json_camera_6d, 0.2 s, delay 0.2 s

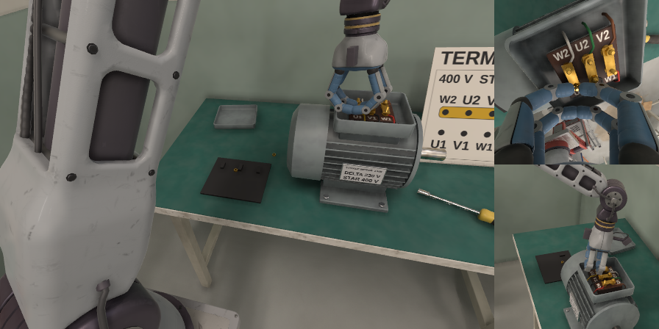R 228 -111 547, 14 86 50, 79 20 -57, 5, tips 19 -10 131, 18 11 132, -18 5 129, -18 -5 129. Base. Camera 535, -7 -73 -68
{"arm": {"position": [0.228, -0.111, 0.547], "rotation": [0.591, -0.475, 0.653, 0.795, 0.201, -0.573], "gripper": 0.005, "thumb": [0.019, -0.010, 0.131], "index": [0.018, 0.011, 0.132], "middle": [-0.018, 0.005, 0.129], "ring": [-0.018, -0.005, 0.129]}, "base": [0.000, 0.000, 0.000]}

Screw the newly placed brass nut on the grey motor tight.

{"arm": {"position": [0.227, -0.111, 0.549], "rotation": [0.700, -0.417, 0.579, 0.711, 0.337, -0.617], "gripper": 0.000, "thumb": [0.019, 0.004, 0.121], "index": [0.018, -0.014, 0.111], "middle": [-0.018, -0.013, 0.116], "ring": [-0.018, 0.013, 0.116]}, "base": [0.000, 0.000, 0.000]}
